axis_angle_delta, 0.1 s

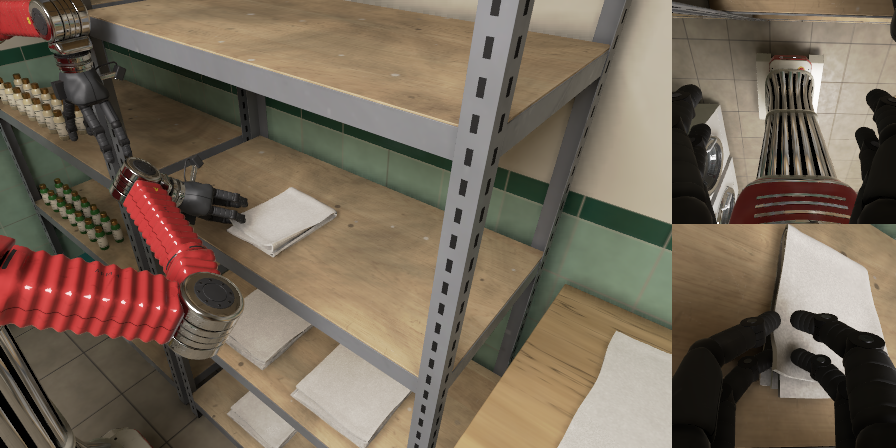R 563 -151 988, 78 -19 -59, 10 -91 41, 7, tips 18 -10 147, 18 13 147, -18 13 147, -18 -13 147. L 396 48 1155, 0 0 -100, 0 -100 0, 126, tips 18 74 147, 18 -74 147, -18 -74 147, -18 74 147. Camera 36 -890 1580, 62 53 -58, 65 -76 0

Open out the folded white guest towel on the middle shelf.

right position: 0.1 -0.3 0.1; rotation: 0.29 0.02 0.96 0.1; gripper: 0.0; thumb: 0.0 0.6 0.0; index: 0.0 -0.6 0.0; middle: 0.0 -0.6 0.0; ring: 0.0 0.6 0.0
left position: 0.0 0.0 0.0; rotation: 0.14 -0.99 -0.02 0.1
